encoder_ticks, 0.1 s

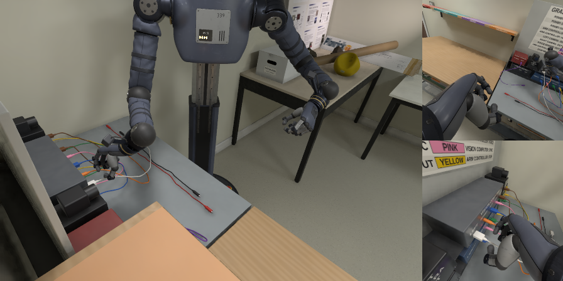R joints 16 11 -13 87 -32 -115 141, 479 -372 182, 32 -33 -89, -69 -72 2, 15, tips 17 25 106, 18 68 107, 6 44 74, -10 41 64, -22 39 58. L joints -29 43 17 119 94 -56 2, 359 253 294, -12 -75 -65, -99 16 0, 13, tips 17 -27 107, 17 -67 108, 6 -44 74, -10 -40 66, -21 -39 60. Torso joints 881. Base. Camera 1105 -101 786, -80 10 -59, 8 99 6
2225,2173,1903,3035,1688,743,3647,15,17,25,106,18,68,107,6,44,74,-10,41,64,-22,39,58,1717,2535,2247,3401,3119,1410,2069,13,17,-27,107,17,-67,108,6,-44,74,-10,-40,66,-21,-39,60,881,0,0,2048

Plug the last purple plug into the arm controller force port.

2166,2187,1843,3139,1678,752,3636,15,18,25,107,18,68,107,6,43,73,-10,41,65,-22,39,59,1717,2535,2247,3402,3118,1411,2070,13,17,-27,107,17,-67,108,6,-44,75,-10,-40,67,-21,-39,60,881,0,0,2048
